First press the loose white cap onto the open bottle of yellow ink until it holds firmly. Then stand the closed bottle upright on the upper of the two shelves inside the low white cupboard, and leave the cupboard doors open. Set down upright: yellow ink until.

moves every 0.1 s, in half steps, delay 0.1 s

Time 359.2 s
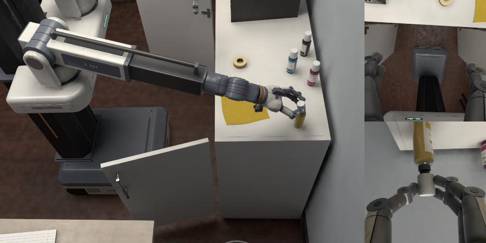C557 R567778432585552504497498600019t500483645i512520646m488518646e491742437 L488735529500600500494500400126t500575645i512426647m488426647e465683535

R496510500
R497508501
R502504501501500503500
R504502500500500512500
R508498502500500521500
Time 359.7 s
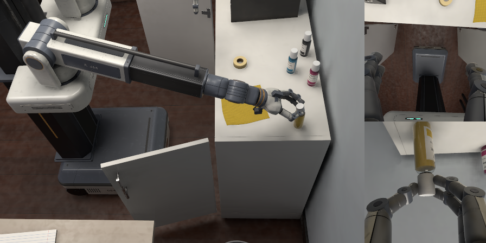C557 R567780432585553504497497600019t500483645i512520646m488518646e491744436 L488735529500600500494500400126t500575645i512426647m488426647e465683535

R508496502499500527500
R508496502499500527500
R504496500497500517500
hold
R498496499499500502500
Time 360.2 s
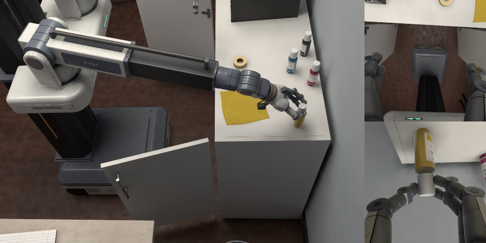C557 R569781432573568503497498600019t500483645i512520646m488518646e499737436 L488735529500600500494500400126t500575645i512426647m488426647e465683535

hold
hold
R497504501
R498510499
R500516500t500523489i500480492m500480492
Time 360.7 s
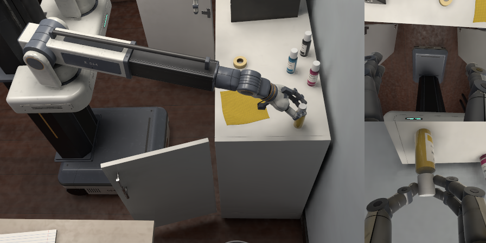C557 R569781432573568503497498600019t500483645i512520646m488518646e500737436 L487734529500600500494500400126t500575645i512426647m488426647e465683535

R500520500t500526488i500478491m500478491
R500520500t500528485i500475489m500476489
R500518500t500530484i500474489m500474489
R500510500t500530483i500475490m500475489
R500500500
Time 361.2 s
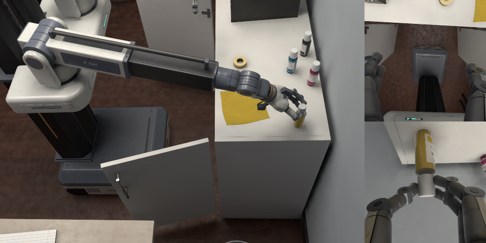C557 R569781432574568503497498600019t500483644i512519646m488518646e500738436 L487734530500600500494500400126t500575645i512426647m488426647e465683535

R500492500
R501484503
R499470502t500528485i500477490m500476490
R497460501t500523490i500481493m500481493
R497456501t500521490i500482493m500482493
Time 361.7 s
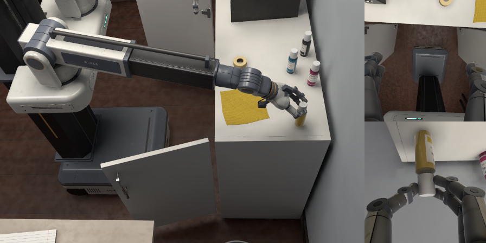C557 R569778432573568503497498600019t500483644i512520646m488518646e500735437 L488735529500600500494500400126t500575645i512426647m488426647e465683535

R497456501
R497466501t500525488i500480492m500479492
R498474499t500528486i500477491m500477490
Rt500530483i500475489m500474488
hold
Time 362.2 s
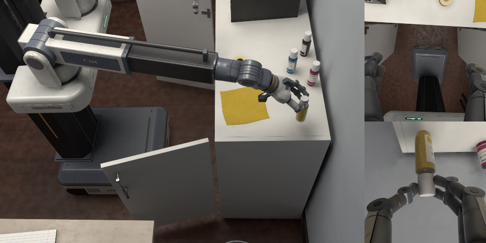C557 R569770432573568503497498600019t500483644i512520646m488518646e500728437 L488735529500600500494500400126t500575645i512426647m488426647e465683535

hold
R479494504501508498500
R458492509503518499500
R432488515502528501500
R415488517502536501500
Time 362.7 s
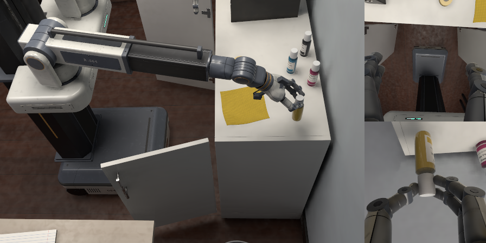C557 R563769433573568498506497600018t500483644i512520646m488518646e496727439 L488735529500600500494500400126t500575645i512426647m488426647e465683535

R407488519502540501500
R405488518503540502500
R402488519503540504500
R396490517503542504500
R392492517503544504500
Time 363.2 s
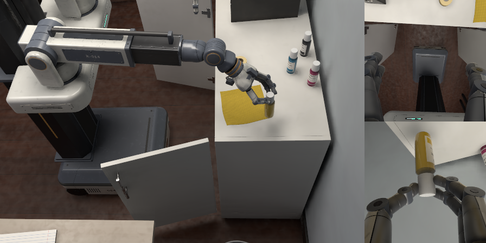C557 R539767437567570475540495592018t500484644i512520646m488518646e475725455 L488735529500600500494500400126t500575645i512426647m488426647e465683535

R389494518503544504500
R385496521502546505500
R383500521502546505500
R382510523502548505500
R383524524502550505500
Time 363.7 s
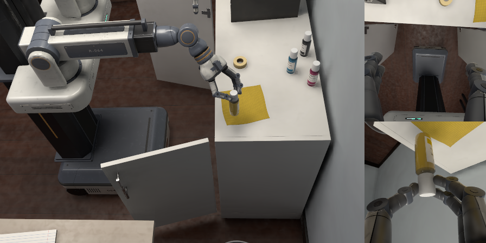C557 R509767441550572452572495569018t500484644i512520646m488518646e455723470 L487735529500600500494500400126t500575645i512426647m488426647e465683535

R392544524502550505500
R403562526500546504500
R420584524500540504500
R438600525501530503500
R455606523
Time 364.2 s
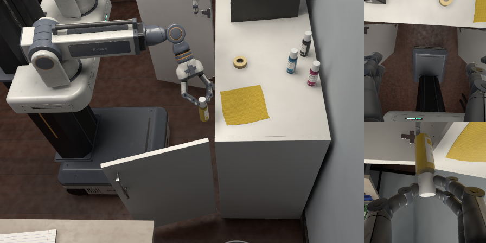C557 R484783447526573437593497536018t500484644i512520646m488518646e443733482 L487735530500600500494500400126t500575645i512426647m488426647e465683535

R466606524501502503500
R478608520502488501500
R486608517502478501500
R492608514502468501500
R499608513502462501500
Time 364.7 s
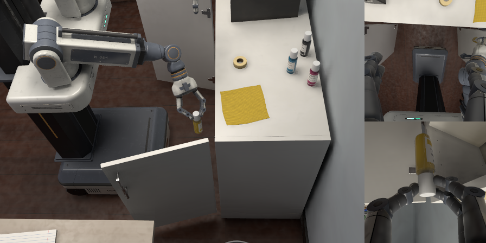C557 R478812453530573439591498542018t500484644i512520646m488518646e438755486 L487735530500600500494500400126t500575645i512426647m488426647e465683535

R508608514503458499500
R516608516501454498500
R522604517500450500500
R524600518502450501500
R522592517502452501500
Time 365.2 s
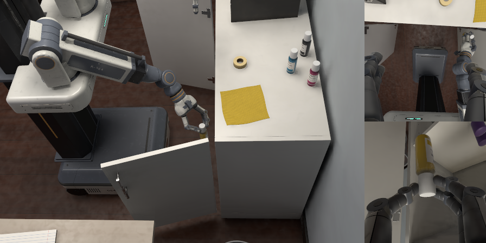C557 R482841457552573456567498574018t500484644i512520646m488518646e432778482 L487735530500600500494500400126t500575645i512426647m488426647e465683535

R520580518500454500500t500529485i500474489
R516560516500464500500
R512542511502476501500
R506522506503488499500
hold
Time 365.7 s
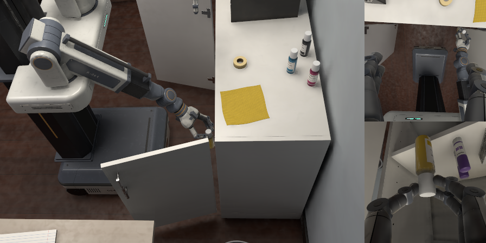C557 R487858461562574474540498591018t500484644i512519646m488518646e432794476 L487735529500600500494500400126t500575645i512426647m488426647e465683535

hold
hold
R500496500
R503498499
R520506493
R540514486499500502500
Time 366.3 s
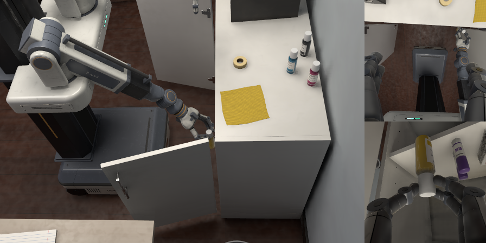C557 R488859461563574475540497592018t500484644i512519646m488518646e432795476 L487735529500600500494500400126t500575645i512426647m488426647e465683535

R561518477501500503500
R570518473503500504500
R568514472503500506500
R560508474503500506500
R550506480
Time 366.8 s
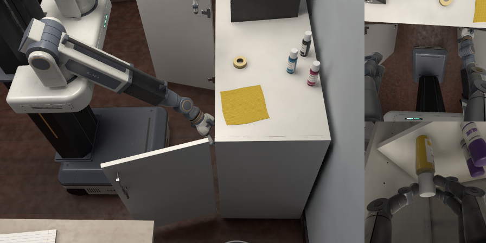C557 R504864455560577476540497592018t500484644i512519646m488518646e447800471 L487735529500600500494500400126t500575645i512426647m488426647e465683535

R541508484
R526514490
R514518496500500500500
R504516500
R499512502
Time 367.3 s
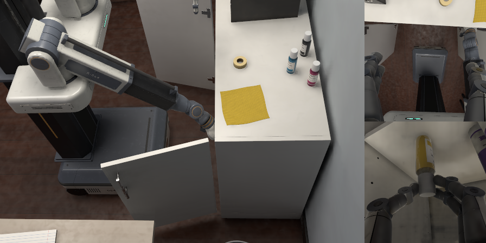C557 R512868452559577477540497592018t500484644i512519646m488518646e457804467 L487735529500600500494500400126t500575645i512426647m488426647e465683535

R499506502
hold
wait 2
Rt500515494i500486495m500486495
Rt500499500i500499500m500499500
R497500501t500499500i500501500m500501500
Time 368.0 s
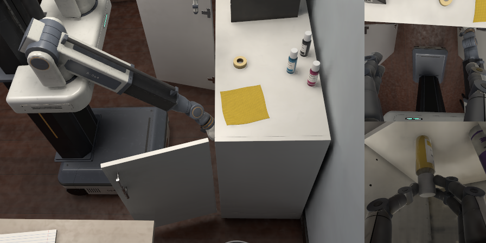C557 R512869452559577477540497592018t500484644i512519646m488518646e457805467 L487735530500600500494500400126t500575645i512426647m488426647e465683535

R497498501t500498500i500503500m500503500
R492496502t500498500i500504500m500504500
R483494506t500492500i500508500m500508500
R464492514t500484501i500513500m500514500
R447490521
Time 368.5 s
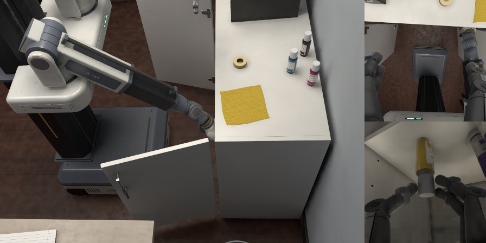C557 R511869452559577477540497592029t500478645i512524646m488523647e456805468 L487735529500600500494500400126t500575645i512426647m488426647e465683535

R431488525
R421490527
R423494528
R435498526
R451498518
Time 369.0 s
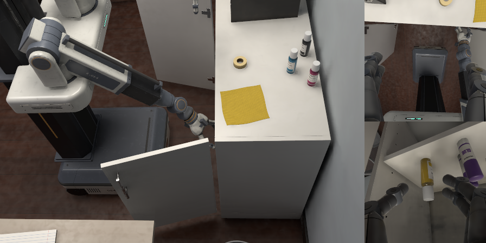C557 R493867459559577477540497592054t500464646i512535646m488535647e440802473 L487734529500600500494500400126t500575645i512426647m488426647e465683535

R464500512
R481498505
R494498503
hold
hold
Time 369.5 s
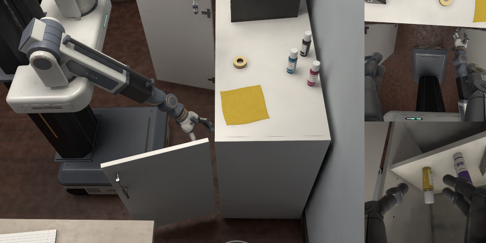C557 R486867462559577477540497592054t500464646i512535646m488535647e433801475 L487735529500600500494500400126t500575645i512426647m488426647e465683535

hold
hold
hold
hold
hold
